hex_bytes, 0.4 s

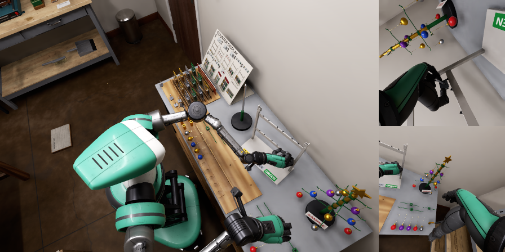R 141 868 101, 0 100 0, 99 0 12, 96, tips 15 -12 123, 21 106 124, 4 106 125, -13 107 122, -28 104 102. L 345 1130 468, 74 21 63, -65 1 76, 9, tips 18 -30 107, 18 -63 108, 6 -44 64, -10 -42 58, -22 -41 52. Base. Camera 1301, -11 86 50, 99 13 0

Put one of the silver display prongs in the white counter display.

80080080080080080000080080080080080080080080080080080080080080080082D7FE8538037A880CFFF800800800800800800800800800800800800800800800800800800
